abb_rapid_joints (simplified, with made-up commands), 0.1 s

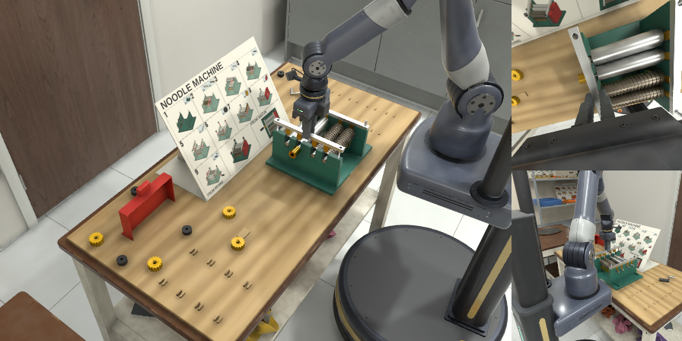R joints -28 32 99 0 48 34, 413 192 917, 0 0 -100, -10 -99 0, 14. Torso joints 505. Base. Camera 16 1198 1791, 35 -63 -69, -87 -49 1
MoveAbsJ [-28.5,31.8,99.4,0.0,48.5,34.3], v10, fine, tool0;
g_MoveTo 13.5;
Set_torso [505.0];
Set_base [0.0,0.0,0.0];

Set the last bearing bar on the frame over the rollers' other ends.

MoveAbsJ [-28.2,32.1,99.1,0.1,48.6,34.0], v20, fine, tool0;
g_MoveTo 0.5;
